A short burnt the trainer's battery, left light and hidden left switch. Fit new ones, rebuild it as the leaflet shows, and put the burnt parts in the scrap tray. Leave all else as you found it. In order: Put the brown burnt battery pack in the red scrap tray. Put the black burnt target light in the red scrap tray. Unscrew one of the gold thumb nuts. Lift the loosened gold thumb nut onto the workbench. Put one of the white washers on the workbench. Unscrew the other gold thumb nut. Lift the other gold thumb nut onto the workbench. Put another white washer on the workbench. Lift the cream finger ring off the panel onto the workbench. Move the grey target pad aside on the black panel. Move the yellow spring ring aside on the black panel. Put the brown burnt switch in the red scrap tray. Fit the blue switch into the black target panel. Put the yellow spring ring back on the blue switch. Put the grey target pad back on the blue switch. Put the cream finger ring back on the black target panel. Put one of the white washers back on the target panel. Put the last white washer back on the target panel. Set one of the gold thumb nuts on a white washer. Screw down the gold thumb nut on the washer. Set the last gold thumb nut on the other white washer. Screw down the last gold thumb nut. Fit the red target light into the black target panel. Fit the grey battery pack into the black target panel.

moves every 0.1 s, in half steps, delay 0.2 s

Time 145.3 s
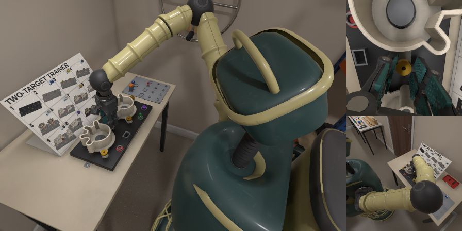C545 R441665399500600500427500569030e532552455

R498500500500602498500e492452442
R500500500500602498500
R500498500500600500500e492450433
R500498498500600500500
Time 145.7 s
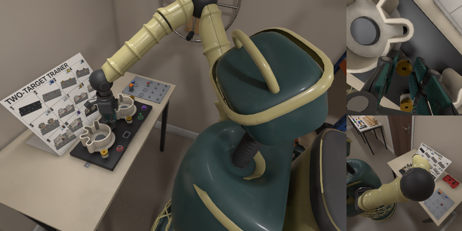C545 R441665399500600500497500600030e531541443

R500500498500600500500e489454425
R500498500500598500500
R500498500500600500500e486460418
R498500498500600500500
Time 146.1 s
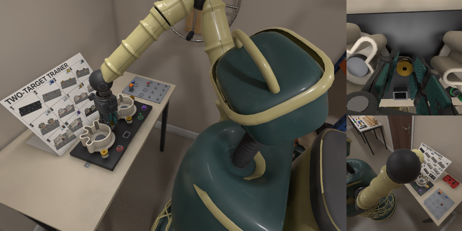C545 R441665399500600500568500573030e529530427

R500500498500600500500e481468411
R500498500500600498500
R500498500500600498500e481480411
R500500500502600500500
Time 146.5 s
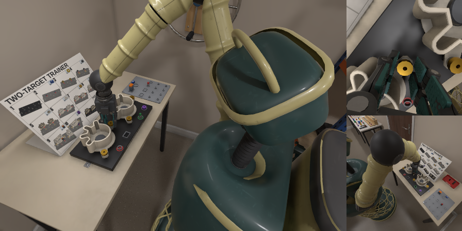C545 R441665399500600500600500505030e526522409

R500500500502596500500e483486414
R500498500500582500500
R500500500500562500500
R500500500500534500500
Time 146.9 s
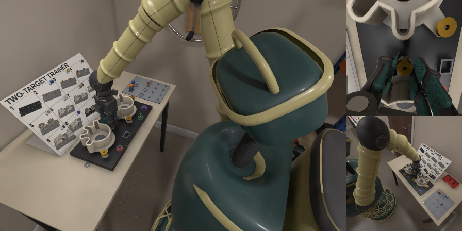C545 R441665399500600500575500434030e521518389

R500500498500510500500
R500500500
R500500500500500500470
hold
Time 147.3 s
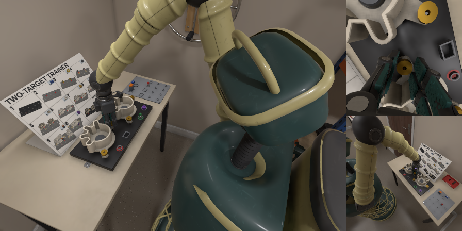C545 R441665399500600500552500415031e519518381

hold
hold
hold
hold
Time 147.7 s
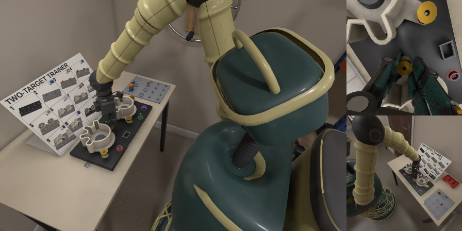C545 R441665399500600500552500415025e520518381

R498496500500484500500
R498494500500466500500
R498492500500454500500e515500543
R498492500500444500500e518502556
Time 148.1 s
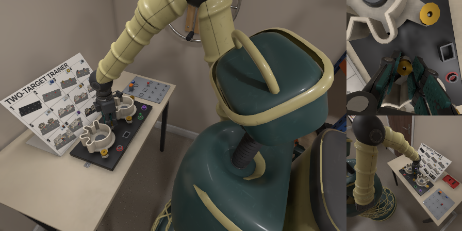C545 R441665399500600500559500419024e520518382

R498492500500426502500e520506571
R498492500500410502500e524510583
R498492500498406502500e525516590
R498492500498404500500e524522592
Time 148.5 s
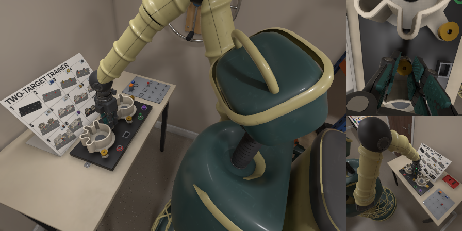C545 R441665399500600501590500457024e522519393

R498492500498404500500e522526593
R498492500498404500500e522532593
R498492500498404500500e520536591
R498494500498404502500e519540589
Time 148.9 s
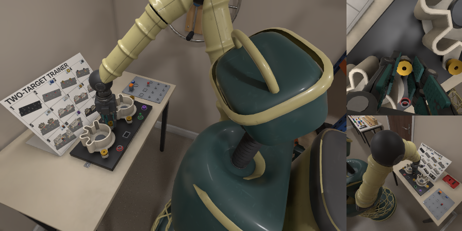C545 R441665399500600501596499528024e526523411

R498494500498404502500
R498494500498404502500e516546582
R498494500498404500500e514550582
R498494500498404500500
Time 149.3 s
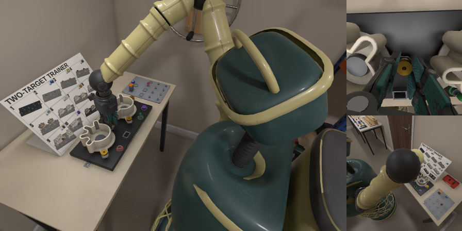C545 R441665399500600501553499585024e529531429

R498494500498404502500e512552569
R498494500498406502500
R498494500498420502500e509544550
R498494500498440502500
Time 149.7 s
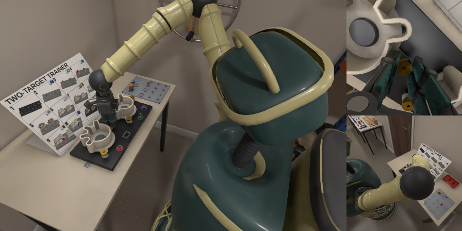C545 R441665399501600500482500598024e531542444

R498494500500466502500
hold
hold
R498492500500484500500e504512513
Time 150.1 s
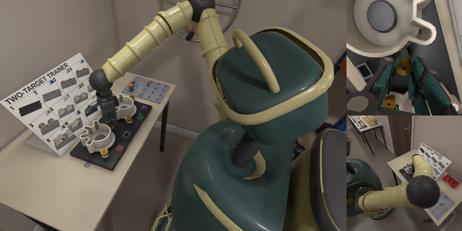C545 R441665399500600500448500585024e532548451

R498492500500468500500
R498490500500464500500
R498488500500468500500
R498488500500480500500
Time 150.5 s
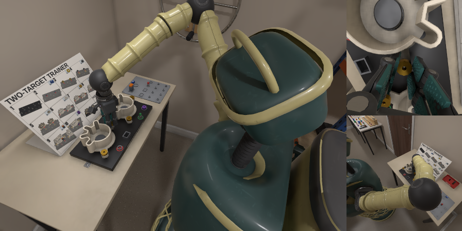C545 R441665399500600500435500576024e532551454

hold
hold
R498490500500484502500
R498490500500468502500e507518519
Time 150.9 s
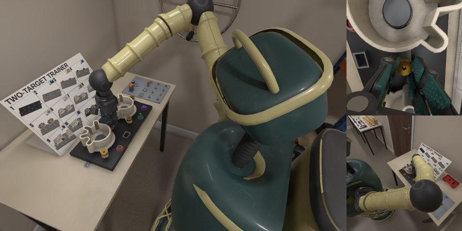C545 R441665399500600500426500567024e532552455

R498490500500454500500
R498490500500442500500
R498490500498426500500e505534529
R498490500498410500500e504542533
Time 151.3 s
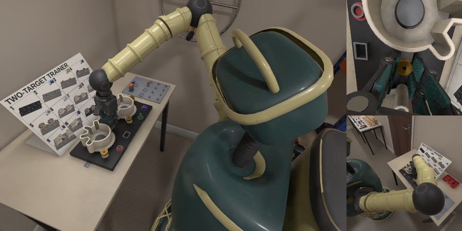C545 R441665399500600500410500544024e532556458

R498490500500402502500e505542531
R498490500500402502500e503540529
R498490500500402502500e502538525
R498490500500402500500e502536523
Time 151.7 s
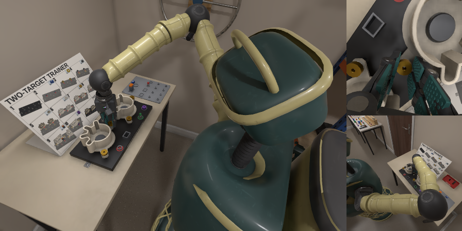C545 R441665399500600500403501478024e533564464

R498490500500400500500e502536523
R498490500498400500500e500532520
R498490500498402500500e501530518
R498490500500402502500e503530517
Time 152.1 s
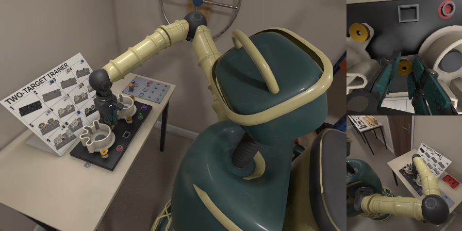C545 R441665399501600500453501412024e532574471

R498492500500402502500e501530514
R498492500500404502500e501528514
R498492500498418502500e502524513
R498492500498436500500e501518508
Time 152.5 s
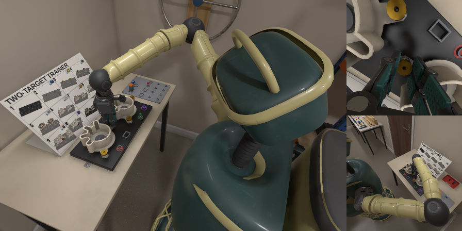C545 R441665399500600501516500401024e532580473

R500492500500464500500e503510505
hold
hold
hold
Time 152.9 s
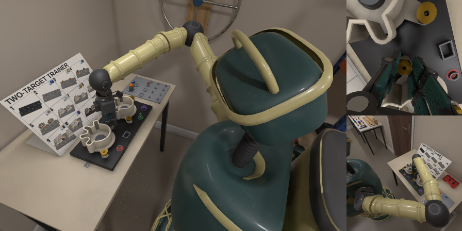C545 R441665399501600500552500415024e531584475

R498496500
R498500500500500502515
R498500500500500502506
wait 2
R500500498500502500500
